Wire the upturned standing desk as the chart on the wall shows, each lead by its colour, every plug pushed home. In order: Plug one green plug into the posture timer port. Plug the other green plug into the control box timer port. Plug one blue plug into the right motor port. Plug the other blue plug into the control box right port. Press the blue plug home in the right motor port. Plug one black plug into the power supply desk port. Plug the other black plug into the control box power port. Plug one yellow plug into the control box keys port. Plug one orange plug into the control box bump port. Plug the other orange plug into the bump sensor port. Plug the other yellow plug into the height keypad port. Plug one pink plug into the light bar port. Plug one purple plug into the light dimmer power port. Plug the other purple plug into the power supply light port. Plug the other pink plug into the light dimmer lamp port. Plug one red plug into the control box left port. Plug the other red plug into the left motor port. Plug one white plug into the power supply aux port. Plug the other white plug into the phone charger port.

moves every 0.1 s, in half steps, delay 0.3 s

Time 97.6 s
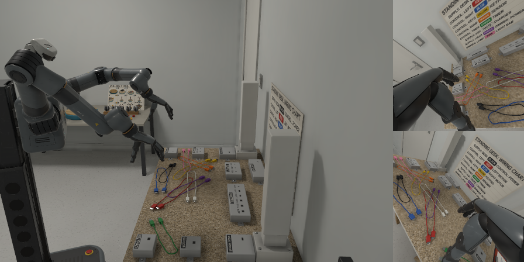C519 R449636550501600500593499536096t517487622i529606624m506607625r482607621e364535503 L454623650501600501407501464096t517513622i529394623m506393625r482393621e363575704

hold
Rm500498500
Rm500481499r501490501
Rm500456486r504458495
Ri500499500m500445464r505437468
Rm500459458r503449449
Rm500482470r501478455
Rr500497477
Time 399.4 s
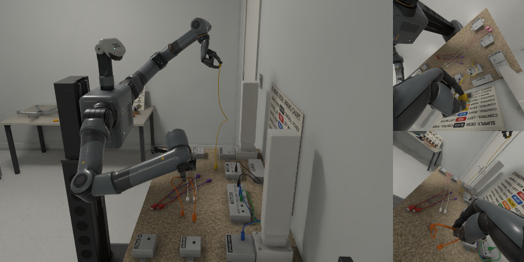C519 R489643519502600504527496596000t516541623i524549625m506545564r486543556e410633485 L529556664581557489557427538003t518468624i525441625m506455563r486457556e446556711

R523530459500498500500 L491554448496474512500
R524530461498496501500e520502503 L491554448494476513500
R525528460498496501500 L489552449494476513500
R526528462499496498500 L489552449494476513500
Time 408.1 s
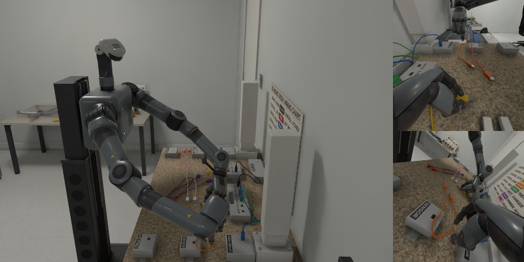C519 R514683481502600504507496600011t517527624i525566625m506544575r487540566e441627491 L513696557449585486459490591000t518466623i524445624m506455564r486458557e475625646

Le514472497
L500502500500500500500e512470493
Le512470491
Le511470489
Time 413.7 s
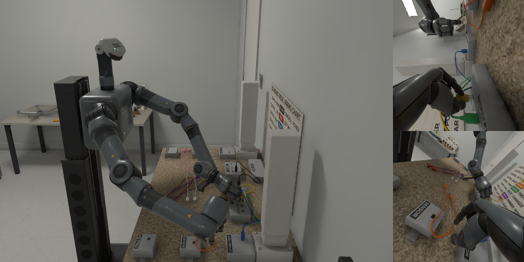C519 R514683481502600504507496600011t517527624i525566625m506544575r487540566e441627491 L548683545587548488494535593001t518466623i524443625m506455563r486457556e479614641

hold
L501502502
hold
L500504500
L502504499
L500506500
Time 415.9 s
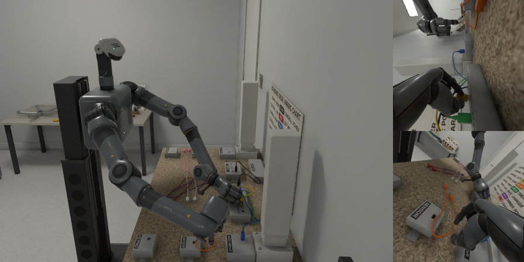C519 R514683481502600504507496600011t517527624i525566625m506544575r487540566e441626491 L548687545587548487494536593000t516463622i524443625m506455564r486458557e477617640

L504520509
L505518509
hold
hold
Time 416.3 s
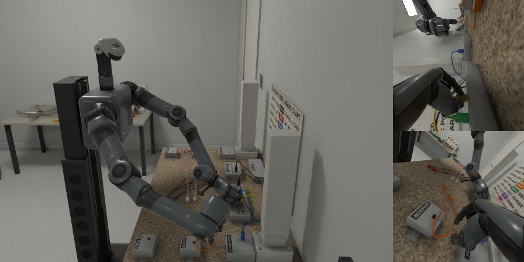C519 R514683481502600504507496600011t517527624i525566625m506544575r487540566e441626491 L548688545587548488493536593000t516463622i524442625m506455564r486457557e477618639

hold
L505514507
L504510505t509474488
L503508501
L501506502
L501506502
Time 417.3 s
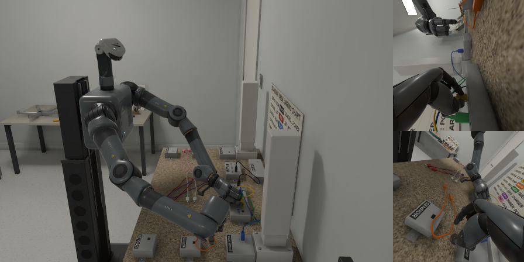C519 R514683481502600504507496600011t517527624i525566625m506544575r487540566e441627491 L548688545587548488493535593000t517463622i524442625m506455564r486457557e477618639

Lt500501500i500499500
Lt500501500i500499500
L501500502500500500500t501501499i500499499
L500500500t501502500i500498500
Lt501506500i501496499m500501504r500502504
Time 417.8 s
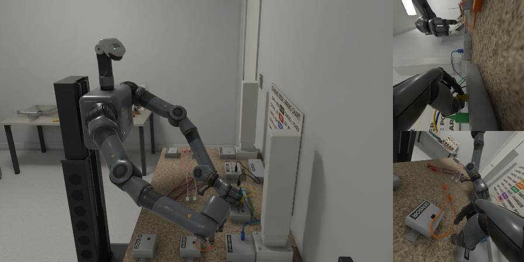C519 R514683481502600504507496600011t517527624i525566625m506544575r487540566e441627491 L548688545587548488493535593000t516465623i525440625m506455564r486457557e477618640

Lt500505501m500500506r500503506
L498498501t500504501i500498500m500500506r500502507
L485494501m500500506r500501505
L469488503m500501505r500500504
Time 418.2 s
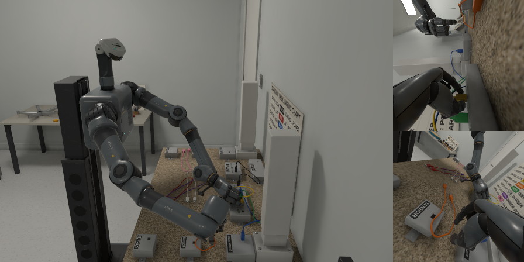C519 R514683481502600504507496600011t517527624i525566625m506544575r487540566e441627491 L548688545587548488493535594006t517469622i525437625m506456566r487458559e477618639

L450480504e515478528
L438472505
L430462514m500500501
L427454528e517458549
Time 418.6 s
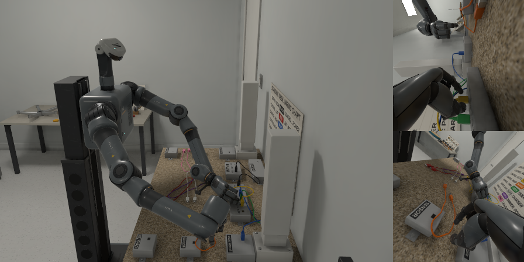C519 R514683481502600504507496600011t517527624i525566625m506544575r487540566e441626491 L543687546587548488493535594009t517471623i525436625m506456574r487460566e478617642

L432450546500500500500
L439454558501500502500
L449458567501504508500e507450573
R500498500 L457462572501508515500
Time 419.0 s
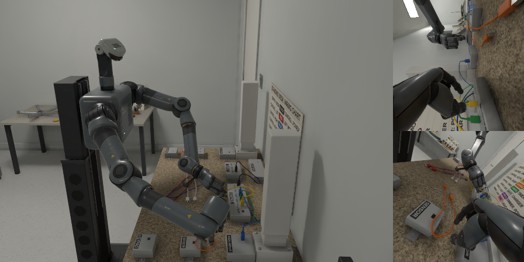C519 R514683481502600504507496600011t517527624i525566625m506544575r487540566e441627491 L528678550587548488493535594009t517471623i525436625m506456575r487460566e481609651

R497484503 L462466579503514518500e490436592
R495470510 L467470586503520520500
R489460526500506504500 L474474587505524524500
R485458538499514509500 L479478585505526524500e453458602
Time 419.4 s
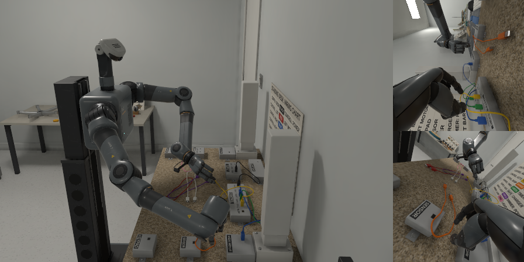C519 R514682481502600504507496600011t517527624i525566625m506544575r487540566e441627491 L517669565582555485495533594009t517471623i525436625m506456575r487460566e483598667

R483468539500520511500 L484484575506526521500
R487480533500524511500 L486488563505524519500
R489490526500522511500 L488494552506520517500
R491494521502518510500e484512504 L497502548507514512500
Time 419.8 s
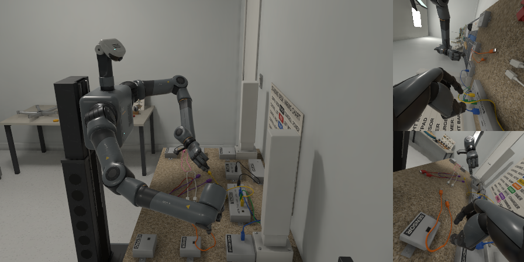C519 R512674487498600503514497599011t517527624i525566625m506544575r487540566e435628489 L511664583569567474507530595009t517471623i525436625m506456575r487460566e476587689

R494496517501514508500 L503504546508510510500
R496498517500512506500 L503502546508510510500
R495498515502514506500 L497498536505512509500
R491498516503518507500 L492498540506514510500
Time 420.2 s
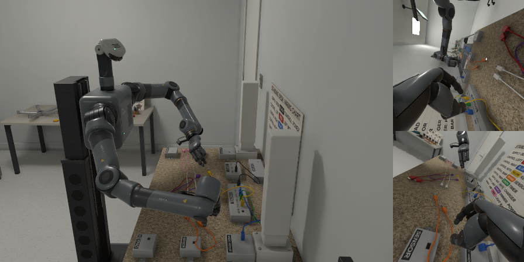C519 R509672492491599505529498596011t517527624i525566625m506544575r487540566e430631488 L508662593558575468516528595009t517471623i525436625m506456575r487460566e463598707

R488498524502524512500 L488496558508522514500
R486498531504530516500 L487496572509528518500
R486498535504532516500 L486498576511528517500
R486500535506532515500 L488498575513528517500
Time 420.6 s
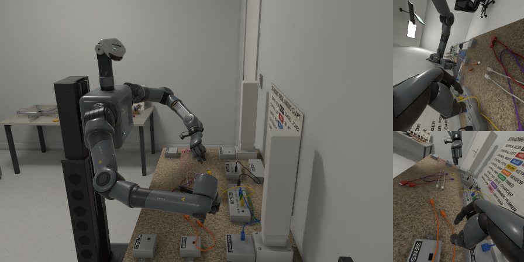C519 R508671496486599507540499592011t517527624i525566625m506544575r487540566e427633488 L507662602549581467524524594009t517471623i525436625m506456575r487460566e453608713

R484504532508532514500 L489496573515528518500
R486506529507532512500 L489496573517528517500
R484508532507532512500e468522510 L486500576517530515500
R483508532509532513500 L487502578516530513500
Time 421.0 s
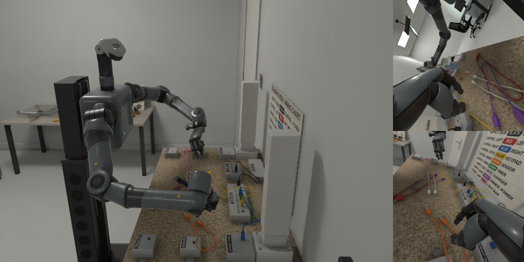C519 R505671505477596515561502580011t517527624i525566625m506544575r487540566e421635488 L503661619531588465541521589009t517471623i525436625m506456575r487460566e447606718

R481508535511532511500 L490504579518530512500
R481512535511532511500 L491506576520528512500
R481514535511534511500 L489506577520528512500
R482516537510534509500 L488506580520530512500
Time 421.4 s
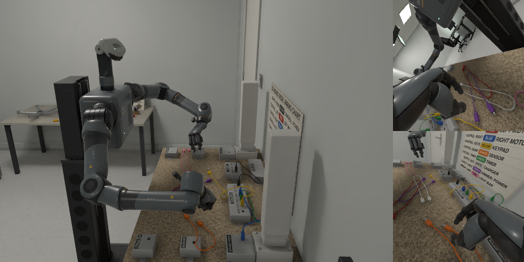C519 R501672512473593527578505563011t517527624i525566625m506544575r487540566e414639490 L500660636515594470558516580009t517471623i525436625m506456575r487460566e447602719

R480518542512532508500 L487506584521530509500
R475524546511532506500 L486510585522530507500
R471536552508532505500 L485512583521530505500
R470546550505526502500e443526537 L485514583521532505500
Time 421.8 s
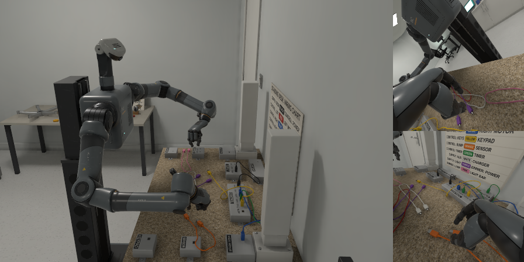C519 R498675521475588540590507542011t517527624i525566625m506544575r487540566e405643493 L498661654502598481574512567009t517471623i525436625m506456575r487460566e448599718

R472556545503514501500 L484516587521532505500
R483556532 L486518591520530503500
R492548518 L486520591518530502500
R497530508 L486524591515528501500
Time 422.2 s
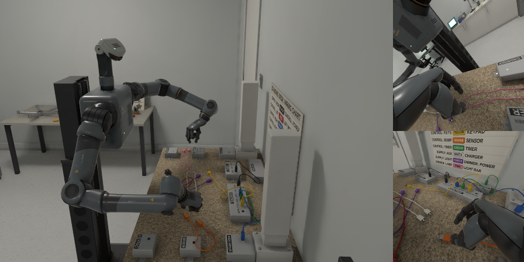C519 R493683532482585549597508523011t517527624i525566625m506544575r487540566e393648499 L495663672496600494587506549009t517471623i525436625m506456575r487460566e448596719

R499514503 L484530592515526501500
L483536590513526499500
L485538589510524498500
L489544583506520500500
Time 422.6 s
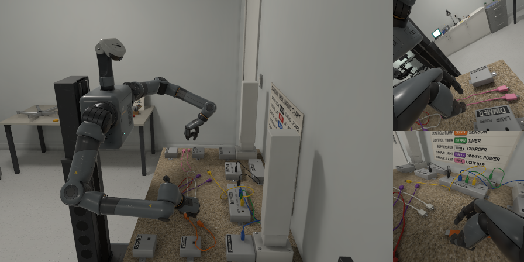C519 R491692536482585550597508522011t517527624i525566625m506544575r487540566e390651503 L492667692495600506595503530009t517471623i525436625m506456575r487460566e446594720

L490548581502514499500
L492556569502508499500
L496562555
L498558535
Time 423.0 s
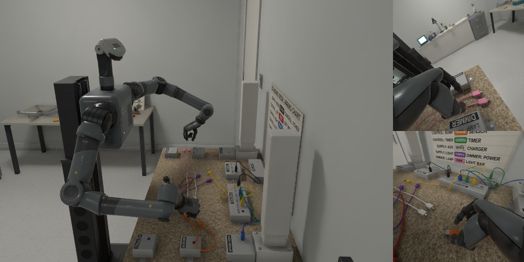C519 R491692536482585549597508522011t517527624i525566625m506544575r487540566e390651503 L490676711497599511599501515009t517471623i525436625m506456575r487460566e443594722

R500500500 L498546518
L498530507
hold
L500502500
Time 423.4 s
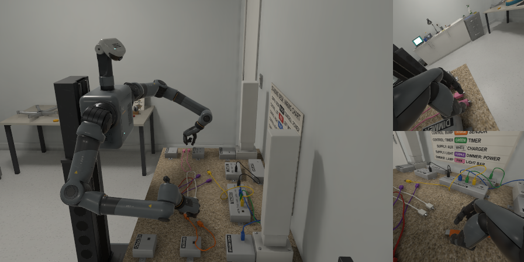C519 R491692536482585549597508522011t517527624i525566625m506544575r487540566e390651503 L489687721497599512599501513009t517471623i525436625m506456575r487460566e443598721

hold
hold
R500504500
R500510500
R501514502
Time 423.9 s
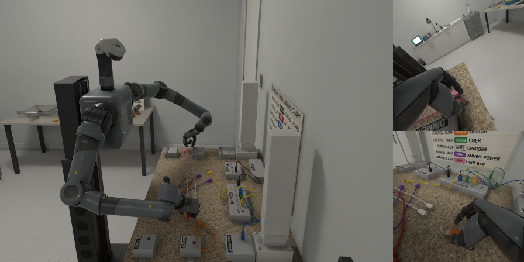C519 R491692536482585549597508522011t517527624i525566625m506544575r487540566e390651503 L489691722498599512599501513009t517471623i525436625m506456575r487460566e444600721

R501514502
R501516502
R501516502
R500514500
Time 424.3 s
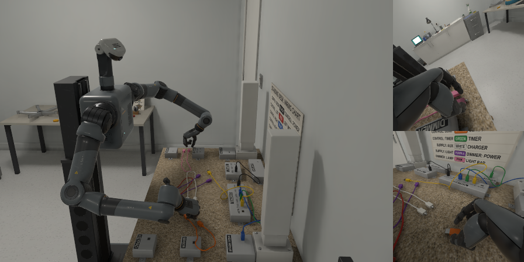C519 R491694536482585550597508522011t517527624i525566625m506544575r487540566e390651504 L489691722498599512599501513009t517471623i525436625m506456575r487460566e444600721

R500512500
hold
hold
Rt500503500i500498500
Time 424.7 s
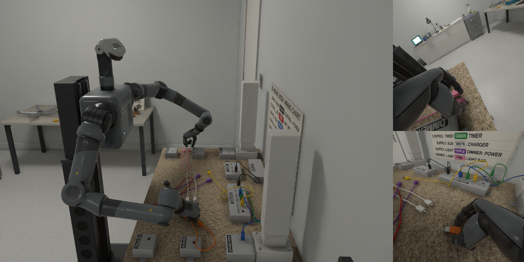C519 R491697536482585550597508522011t517527624i525566625m506544575r487540566e390652505 L489691722498599512599501513009t517471623i525436625m506456575r487460566e444600721

Rt500505500i500496500
Ri500496500
Rt499506499i499495500
Rt499507499i499495500 L502500499
Ri499495500
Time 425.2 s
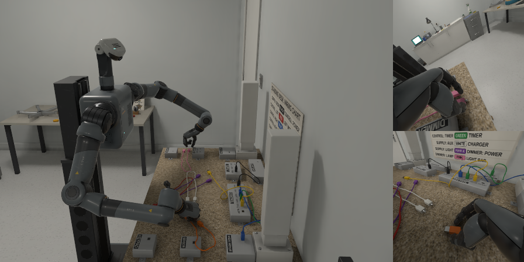C519 R491697536481585549597508522010t517527624i525564625m506544575r487540566e391652505 L489691722498599512599501513009t517471623i525436625m506456575r487460566e444600721

Rt499504500
Rt500508498i500493498m500500499
Rt501516495i499487494m500500497r500500498
Rt501522492i498482491r500500497
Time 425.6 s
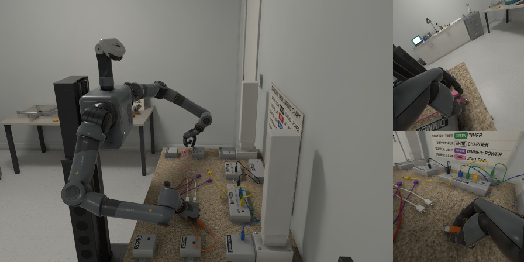C519 R491697536481585550597508522005t518530624i525559625m506544575r487540566e391652505 L489691722498599512599501513009t517471623i525436625m506456575r487460566e444600721

Rm500500497
Ri499482493m500500497r500500497
Rm500500497r500500497
Rt503521493m500500497
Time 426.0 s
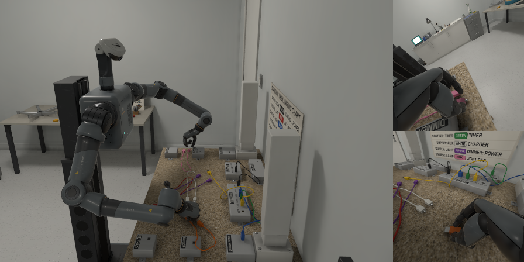C519 R491697536481585550597508522003t517531624i524557624m506544572r487540564e391652505 L489691722498599512599501513009t517471623i525436625m506456575r487460566e444600721

Ri499482492m500500497r500500497
hold
R500500500m500500497r500501497
R500494500
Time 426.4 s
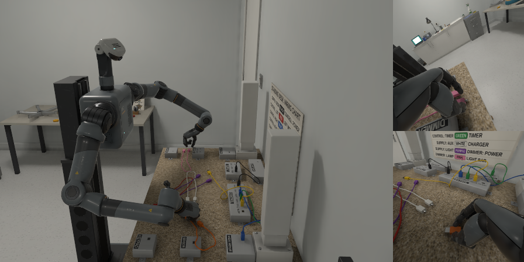C519 R491697536481585550597508522002t516532623i524557625m506544569r487540561e391652505 L489691722498599512599501513009t517471623i525436625m506456575r487460566e444600721

R501484497
R499478498t505514496i499487495m500501498r500501499
R500486500t505509498i499492497
Rr500502499
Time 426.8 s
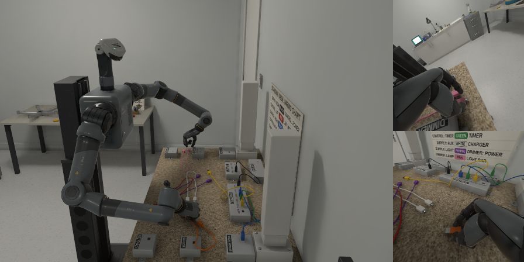C519 R491697536481585549597508522002t515532623i524557625m506544566r487540558e390652505 L489691722498599512599501513009t517471623i525436625m506456575r487460566e444600721

R500498500
hold
R500498500
R500488500499498498500
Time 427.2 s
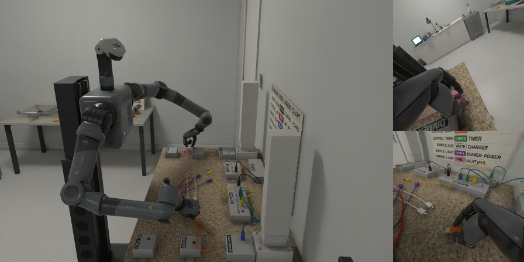C519 R491694536482585549597508522003t516532624i524558625m506545563r487542557e390651504 L489691722498599512599501513009t517471623i525436625m506456575r487460566e444600721

R501474502494496496500
R503460501488494492500
R505452502485490489500
R509450501483486485500
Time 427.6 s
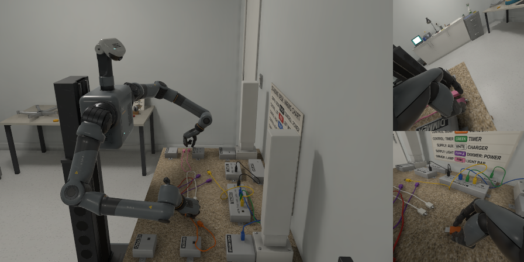C519 R491693536482585549597508523003t517531624i524558625m506545563r486543556e390651503 L489691722498599512599501513009t517471623i525436625m506456575r487460566e444600721

R513450501482484481500
R515456501482484481500
R518462502484484480500
R520468501483484479500
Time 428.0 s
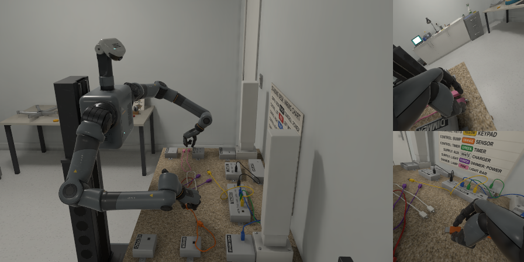C519 R492685536485590540596503528003t517531624i524558625m506545563r486543556e391648499 L489691722498599512599501513009t517471623i525436625m506456575r487460566e444600721

R520472501483482479500
R520478501483482479500
R520480503485484478500
R522482502485484478500
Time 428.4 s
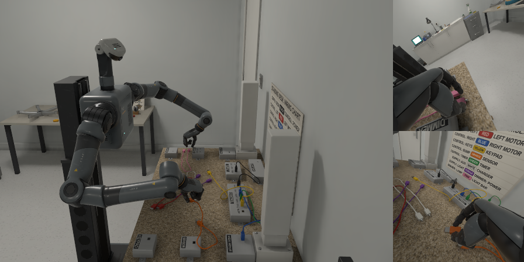C519 R496676536496597525591493541003t517531624i524558625m506545563r486543556e393646496 L489691722498599512599501513009t517471623i525436625m506456575r487460566e444600721

R522484502485484478500
R522486502485484478500
R522486502485484478500
R523488500485484478500
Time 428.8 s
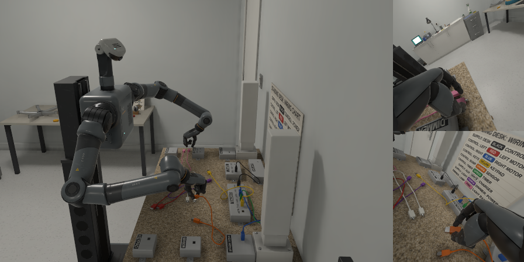C519 R501671535510599513583485553003t517531624i524558625m506545563r486543556e396645495 L489691722498599512599501513009t517471623i525436625m506456575r487460566e444600721

R523492500487484477500
R525494499487484477500
R526496501486484475500
R528498500486484475500
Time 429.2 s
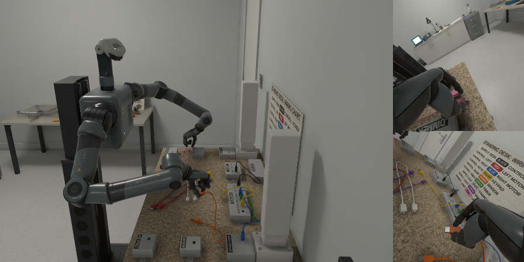C519 R507669535524597504573479565003t517531624i524558625m506545563r486543556e398645495 L489691722498599512599501513009t517471623i525436625m506456575r487460566e444600721

R528500500489484476500t504511497i499490496
R532502499489484476500t504510497
R533504498488484475500
R535506502488484475500i499491497
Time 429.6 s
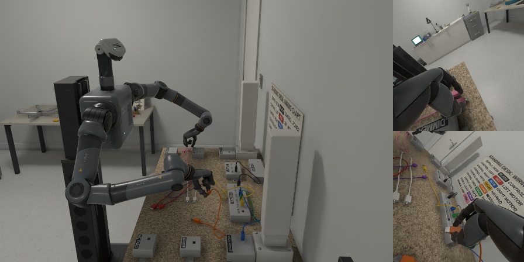C519 R513668535541591498560475576003t517531624i524558625m506545563r486543556e399646495 L489691722498599512599501513009t517471623i525436625m506456575r487460566e444600721

R536508503489484476500t502511498
R536510503491484476500
R537514503490484474500
R541518501492484473500t502511497i499489496
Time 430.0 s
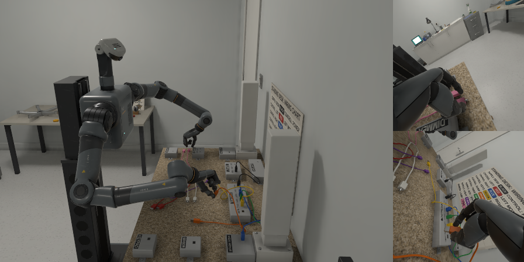C519 R521669534557582496546472585004t519531624i524558625m506545563r486543556e402648498 L489691722498599512599501513009t517471623i525436625m506456575r487460566e444600721

R547522499492482473500t501510497i499490496
R553530499493484475500
R558534501493486475500
R555534504495488481500t502511497i499489496
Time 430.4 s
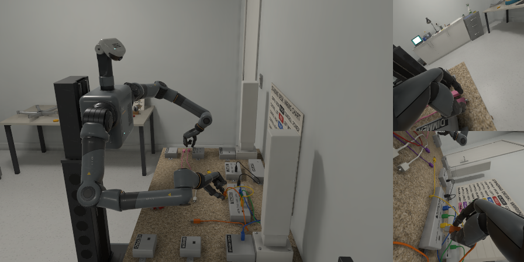C519 R529671534570572498532472591003t518532624i525558625m506545563r486543556e406652503 L489691722498599512599501513009t517471623i525436625m506456575r487460566e444600721

R549528505497492486500t502510497i499490497
R537522503499496492500
R529516502500498496500
R515508501499500498500i499490496
